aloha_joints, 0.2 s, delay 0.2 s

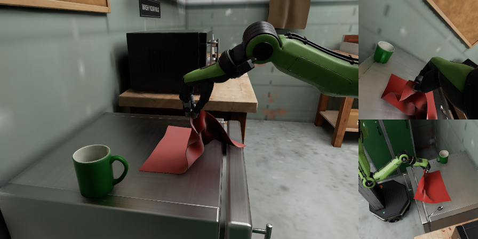R joints -8 21 123 -68 26, 467 -272 149, 21 -8 -97, 94 -24 23, 0, tips 15 39 126, 21 52 126, 4 52 126, -13 47 122. Torso joints 854. Camera 389 282 354, 18 -91 -37, -98 -19 -2
[-0.139, 0.373, 2.154, -1.193, 0.455, 0.00, 0.015, 0.039, 0.126, 0.021, 0.052, 0.126, 0.004, 0.052, 0.126, -0.013, 0.047, 0.122, 0.854]

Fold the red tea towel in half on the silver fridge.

[0.058, 0.273, 2.013, -1.409, 0.341, 0.00, 0.016, 0.057, 0.120, 0.020, 0.041, 0.122, 0.004, 0.048, 0.124, -0.012, 0.047, 0.121, 0.854]
